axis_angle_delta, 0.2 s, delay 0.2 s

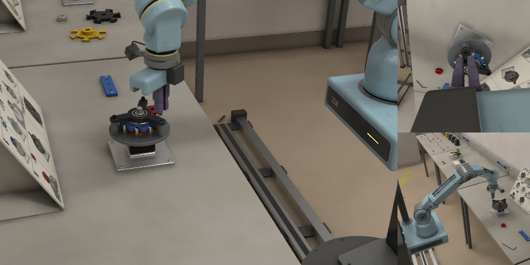R 639 67 136, -1 0 -100, 77 64 0, 7. Base. Camera 921 1213 743, -26 -83 -49, -96 29 2

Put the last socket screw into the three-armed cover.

position: 0.0 0.0 -0.5; rotation: 0.03 -0.05 1.00 0.4; gripper: 0.5
base: 0.0 0.0 0.0
